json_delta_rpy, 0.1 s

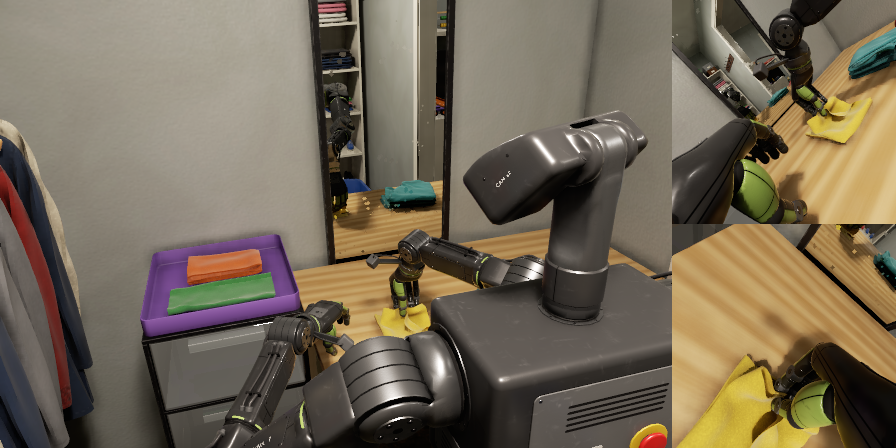R 669 -23 835, -20 1 -98, 98 -3 -20, 0, tips 15 40 125, 23 51 126, 4 49 126, -13 47 121, -27 49 109. L 529 175 897, 38 -28 -88, -71 52 -47, 60, tips 15 -9 125, 21 -84 125, 4 -84 125, -12 -85 122, -27 -87 110. Base. Camera -407 357 1580, 90 -19 -40, -23 -97 -6

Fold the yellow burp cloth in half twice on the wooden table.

{"right": {"position": {"x": 1.2, "y": -0.2, "z": -1.1}}}
